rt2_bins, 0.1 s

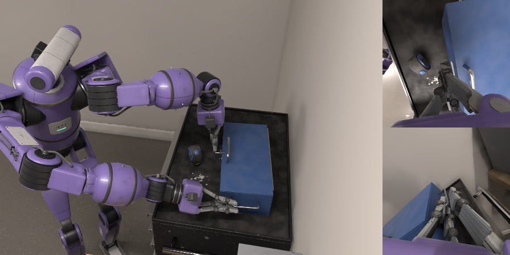R 722 326 1041, 58 77 -26, 34 -52 -78, 3. L 487 439 1082, 9 10 -99, 64 76 13, 0. Camera 1258 -191 1955, -64 44 -63, 56 83 0

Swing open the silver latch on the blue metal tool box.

0 128 128 128 128 128 128 255 132 125 126 128 128 128 255
